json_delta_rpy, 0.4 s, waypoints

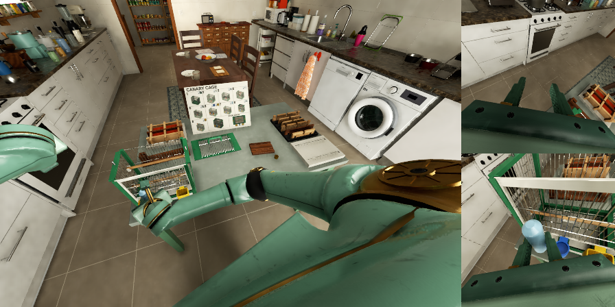R 499 77 153, 79 21 -57, 26 -97 1, 27. L 623 258 374, 71 41 -57, 50 -86 1, 50. Base. Head -33 47. Camera 103 -43 696, 57 -36 -74, -54 -84 0

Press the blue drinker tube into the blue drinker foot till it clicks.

{"right": {"position": {"x": 4.3, "y": -28.8, "z": -10.6}, "rotation": {"roll": 0.4, "pitch": -1.2, "yaw": 0.0}, "grip": 0.16}, "left": {"position": {"x": 0.0, "y": 0.1, "z": 0.0}}, "base": {"forward": -0.3, "left": -0.1, "turn_left": 0.0}}
